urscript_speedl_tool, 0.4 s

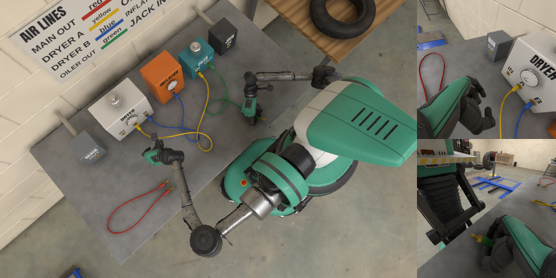R 259 1351 442, 47 85 -23, -44 0 -90, 12, tips 18 27 106, 17 67 107, 6 43 73, -10 40 66, -22 39 59. L -232 1228 280, -7 77 63, 84 -30 46, 13, tips 17 -27 106, 17 -67 108, 6 -43 75, -10 -40 66, -21 -39 60. Base. Camera 1347, 1 97 24, 100 -1 0

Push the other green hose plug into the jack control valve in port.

speedl(in_tool([0.005, 0.000, -0.008, 0.00, 0.00, 0.00]), a=5) # right
rq_move(241) # right
set_thumb([0.000, 0.014, -0.001]) # right
set_index([0.003, -0.012, 0.000]) # right
set_middle([0.000, 0.000, 0.000]) # right
set_ring([0.000, 0.000, 0.000]) # right
set_little([0.000, 0.000, 0.000]) # right
speedl(in_tool([0.000, 0.000, 0.000, 0.00, 0.00, 0.00]), a=5) # left
rq_move(221) # left
set_thumb([0.000, 0.000, 0.000]) # left
set_index([0.000, 0.000, 0.000]) # left
set_middle([0.000, 0.000, 0.000]) # left
set_ring([0.000, 0.000, 0.000]) # left
set_little([0.000, 0.000, 0.000]) # left
set_base([0.000, 0.000, 0.000])
